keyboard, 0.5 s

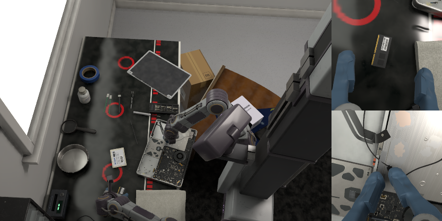R 81 1450 731, -2 99 12, 98 0 19, 6. L -158 1383 431, 14 84 53, 96 0 -27, 72. Base. Camera 1491, 4 85 53, 100 -4 0

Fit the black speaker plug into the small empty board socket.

R> d1 f3 w8 q6 z2
